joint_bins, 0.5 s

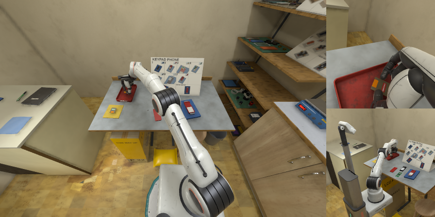R joints -31 58 45 9 52 -30, 736 520 26, -16 16 -97, 77 64 -2, 17, tips 24 40 155, 25 92 157, 9 64 89, -14 61 79, -31 60 72. Torso joints 489. Base. Head 3 49. Camera 21 163 650, 65 3 -76, 5 -100 0

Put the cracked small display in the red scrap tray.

128 133 129 132 122 127 3 128 128 128 128 128 128 128 128 128 128 128 128 128 128 128 128 128 128 128 128 128
